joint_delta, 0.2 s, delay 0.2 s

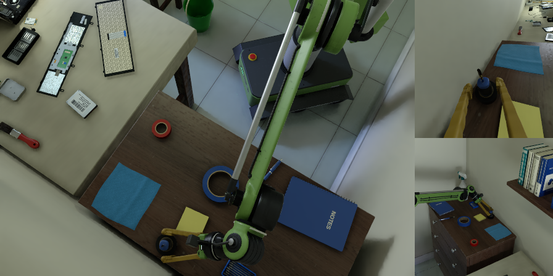R joints -56 67 107 -50 71 76, 810 790 902, 77 -15 -62, -19 -98 -1, 56. Torso joints 180. Camera 673 764 1826, -5 -27 -96, -98 22 -2

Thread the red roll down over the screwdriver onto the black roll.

R488454494504506503504
